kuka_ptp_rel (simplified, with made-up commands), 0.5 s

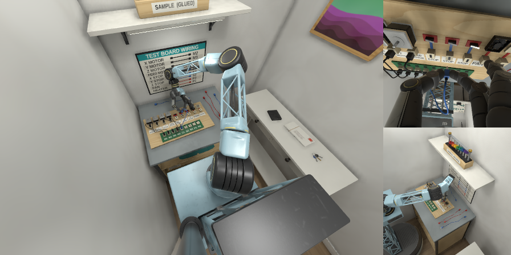R joints 33 71 57 85 135 -88 -61, 669 2 101, -56 -1 -83, 9 -100 -5, 9, tips 0 -18 175, 30 93 177, 0 14 178, -30 93 177. Torso joints 613. Base. Camera 5 177 900, 50 -20 -84, -37 -93 0

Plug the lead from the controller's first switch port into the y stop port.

PTP_REL {A1 -0.27, A2 1.34, A3 -0.88, A4 -1.25, A5 0.23, A6 -0.58, A7 0.15}
GRIP(0.0)
SET_middle({middle_x 0.0, middle_y 0.1, middle_z 1.1})
